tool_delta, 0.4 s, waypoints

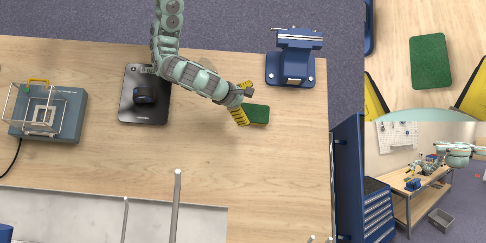R 178 1002 366, 71 70 -9, -12 0 -99, 87. Camera 1994, -3 95 30, 100 3 0

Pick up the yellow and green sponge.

R489502539499484501500
